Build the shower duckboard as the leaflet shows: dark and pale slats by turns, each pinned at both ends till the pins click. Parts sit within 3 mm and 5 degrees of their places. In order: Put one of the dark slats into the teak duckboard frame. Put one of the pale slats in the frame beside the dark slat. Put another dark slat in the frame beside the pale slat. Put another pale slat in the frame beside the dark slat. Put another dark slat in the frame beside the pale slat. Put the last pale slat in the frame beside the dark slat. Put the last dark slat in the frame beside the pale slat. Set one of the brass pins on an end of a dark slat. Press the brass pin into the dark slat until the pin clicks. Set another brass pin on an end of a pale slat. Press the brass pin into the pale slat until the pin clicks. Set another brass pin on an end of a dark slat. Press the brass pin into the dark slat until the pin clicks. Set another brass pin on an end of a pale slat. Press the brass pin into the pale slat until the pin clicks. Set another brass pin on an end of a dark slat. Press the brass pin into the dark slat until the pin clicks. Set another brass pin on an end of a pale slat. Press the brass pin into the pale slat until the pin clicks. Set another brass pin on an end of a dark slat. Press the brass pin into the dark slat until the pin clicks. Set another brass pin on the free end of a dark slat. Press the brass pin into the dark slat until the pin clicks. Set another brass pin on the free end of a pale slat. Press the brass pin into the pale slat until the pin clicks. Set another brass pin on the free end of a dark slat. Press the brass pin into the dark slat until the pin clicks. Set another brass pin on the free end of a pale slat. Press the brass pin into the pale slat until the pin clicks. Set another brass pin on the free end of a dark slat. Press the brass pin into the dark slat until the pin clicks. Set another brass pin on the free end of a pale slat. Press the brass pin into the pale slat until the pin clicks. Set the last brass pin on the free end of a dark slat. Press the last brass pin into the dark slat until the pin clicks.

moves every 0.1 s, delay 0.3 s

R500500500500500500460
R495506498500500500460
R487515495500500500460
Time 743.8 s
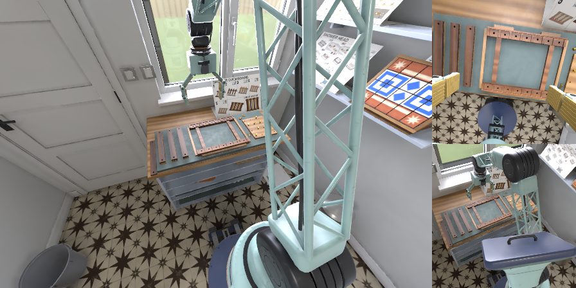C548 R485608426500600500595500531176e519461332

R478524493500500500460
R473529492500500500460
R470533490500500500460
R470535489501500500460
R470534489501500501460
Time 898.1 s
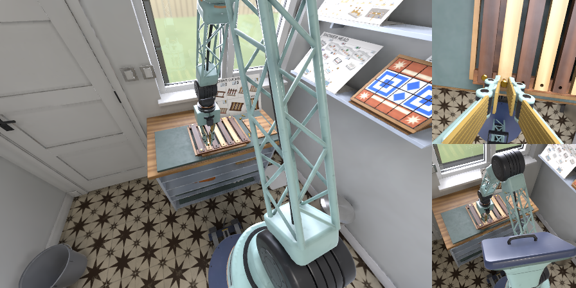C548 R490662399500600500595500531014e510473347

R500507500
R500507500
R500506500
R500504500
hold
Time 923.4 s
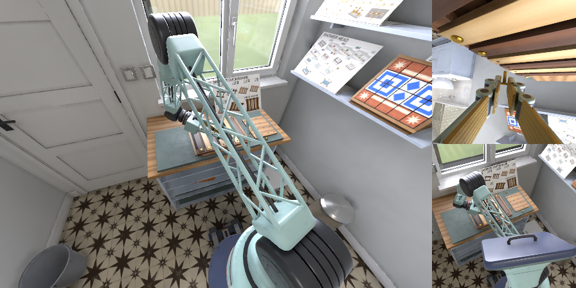C548 R512662410590538480523497597014e468528377

R500501500
hold
R500501500500499500500
R499501500
hold
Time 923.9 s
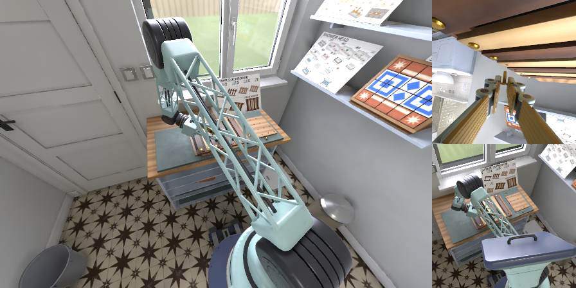C548 R509663407591536478523500597014e465530376

hold
hold
R501503499501500500500
R501506499503500500500
R500507500
R500507500
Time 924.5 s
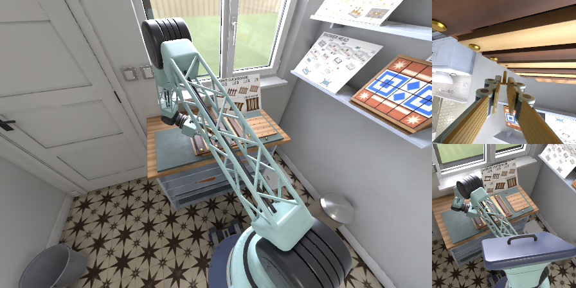C548 R509664407591536479522500598014e465531376

R500506500
R500506500
R500506500
R500507500
hold
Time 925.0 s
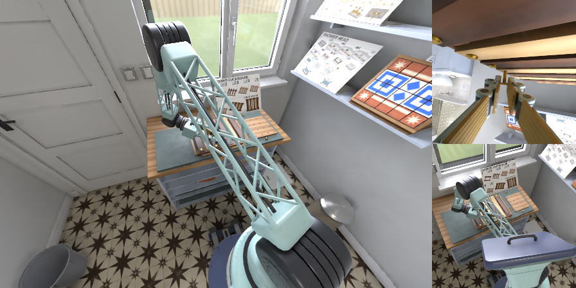C548 R509667407591536480522498597014e464533377

hold
hold
R500501500500500500510
R500501500500500500509
hold
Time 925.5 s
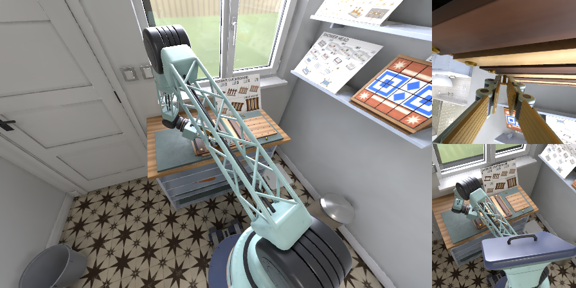C548 R509669407591536480522497597014e463535377

hold
hold
hold
R500496501
R500490501
R501487502
